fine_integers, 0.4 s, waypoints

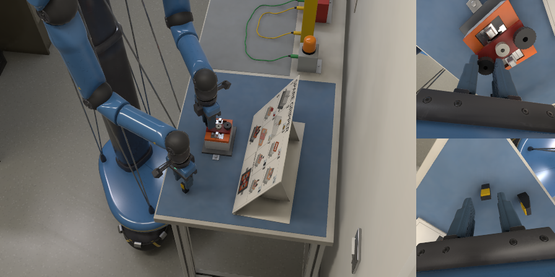R 438 -179 75, 0 0 -100, -100 6 0, 38. L 362 41 109, 0 0 -100, 95 -32 0, 26. Base. Camera 1196 -787 1682, -41 40 -82, 75 65 -6
43789,-17863,7480,21452,-22892,-27,3847,36222,4144,10888,25509,18335,-16,2603,0,0,0

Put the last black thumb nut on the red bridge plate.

43746,-17879,7501,21456,-22896,-25,3847,36121,4082,10857,30973,5314,-11,0,-4,-3,1
